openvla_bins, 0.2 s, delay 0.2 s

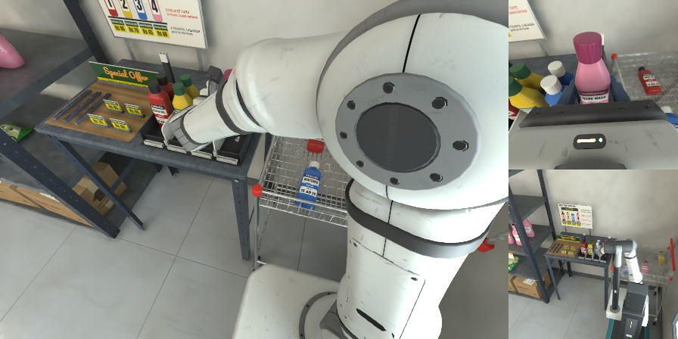R -58 -185 613, 25 -48 84, 96 22 -16, 58. Base. Camera 1413, 0 -61 -79

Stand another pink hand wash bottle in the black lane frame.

129 135 139 128 128 128 110 128 128 128
